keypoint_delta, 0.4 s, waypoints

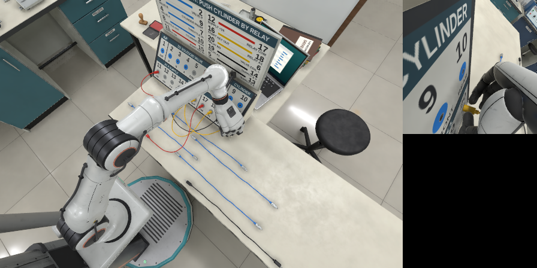R 84 824 348, -17 99 1, 68 13 -72, 8, tips 24 46 155, 25 88 157, 9 61 103, -14 59 90, -31 56 82. Base. Camera 892, -4 93 36, 100 5 0

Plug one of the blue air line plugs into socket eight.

R498493497500500501500500501t500499500i500499500m500500502r500499503l501500502
